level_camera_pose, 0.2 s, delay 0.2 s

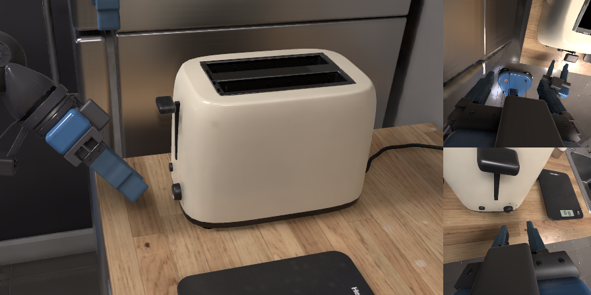R -99 424 570, 71 69 -10, 25 -40 -88, 40. L -152 247 740, 0 100 0, 27 0 -96, 94. Camera 489, 2 54 84, 100 -4 0
R475606393571569490525460412040 L462562435500600500527500404094

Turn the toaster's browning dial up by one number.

R475610395576564490524458413040
